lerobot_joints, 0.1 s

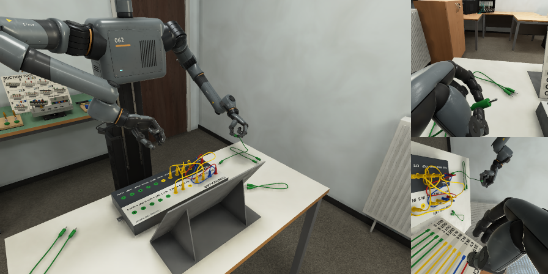R joints 80 83 -111 143 165 13 -152, 384 -81 319, 70 25 -67, -33 94 0, 25, tips 17 26 124, 25 67 125, 6 67 125, -13 40 67. L joints -44 45 -2 93 -36 19 118, 330 419 160, 29 -54 -79, -91 -41 -6, 1, tips 17 -33 107, 25 -56 108, 6 -44 66, -13 -42 58. Torso joints 901. Base. Camera 1104 -448 763, -68 57 -46, 63 77 2
{"right_j1.pos": 79.7, "right_j2.pos": 83.2, "right_j3.pos": -110.6, "right_j4.pos": 142.5, "right_j5.pos": 164.7, "right_j6.pos": 12.6, "right_j7.pos": -152.0, "right_grip.pos": 26, "right_thumb_x.pos": 16.5, "right_thumb_y.pos": 26.3, "right_thumb_z.pos": 123.6, "right_index_x.pos": 25.4, "right_index_y.pos": 67.4, "right_index_z.pos": 124.6, "right_middle_x.pos": 5.6, "right_middle_y.pos": 67.3, "right_middle_z.pos": 124.9, "right_ring_x.pos": -13.1, "right_ring_y.pos": 40.0, "right_ring_z.pos": 66.9, "left_j1.pos": -43.6, "left_j2.pos": 45.0, "left_j3.pos": -2.5, "left_j4.pos": 92.6, "left_j5.pos": -36.0, "left_j6.pos": 19.3, "left_j7.pos": 118.0, "left_grip.pos": 1, "left_thumb_x.pos": 17.0, "left_thumb_y.pos": -32.8, "left_thumb_z.pos": 106.8, "left_index_x.pos": 24.8, "left_index_y.pos": -56.0, "left_index_z.pos": 108.4, "left_middle_x.pos": 5.6, "left_middle_y.pos": -44.0, "left_middle_z.pos": 65.7, "left_ring_x.pos": -13.4, "left_ring_y.pos": -42.0, "left_ring_z.pos": 58.2, "t1.pos": 900.5, "forward.pos": 0.0, "left.pos": 0.0, "turn_left.pos": 0.0}

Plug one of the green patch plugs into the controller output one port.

{"right_j1.pos": 79.9, "right_j2.pos": 83.2, "right_j3.pos": -110.7, "right_j4.pos": 142.5, "right_j5.pos": 164.8, "right_j6.pos": 12.6, "right_j7.pos": -152.0, "right_grip.pos": 26, "right_thumb_x.pos": 16.5, "right_thumb_y.pos": 26.4, "right_thumb_z.pos": 123.6, "right_index_x.pos": 25.8, "right_index_y.pos": 67.7, "right_index_z.pos": 124.5, "right_middle_x.pos": 5.6, "right_middle_y.pos": 67.3, "right_middle_z.pos": 124.9, "right_ring_x.pos": -13.0, "right_ring_y.pos": 40.4, "right_ring_z.pos": 67.3, "left_j1.pos": -44.1, "left_j2.pos": 45.7, "left_j3.pos": -0.3, "left_j4.pos": 92.4, "left_j5.pos": -34.2, "left_j6.pos": 25.9, "left_j7.pos": 117.9, "left_grip.pos": 0, "left_thumb_x.pos": 17.5, "left_thumb_y.pos": -35.3, "left_thumb_z.pos": 106.0, "left_index_x.pos": 24.8, "left_index_y.pos": -53.4, "left_index_z.pos": 106.9, "left_middle_x.pos": 5.6, "left_middle_y.pos": -44.0, "left_middle_z.pos": 65.6, "left_ring_x.pos": -13.2, "left_ring_y.pos": -41.2, "left_ring_z.pos": 58.8, "t1.pos": 900.3, "forward.pos": 0.0, "left.pos": 0.0, "turn_left.pos": 0.0}
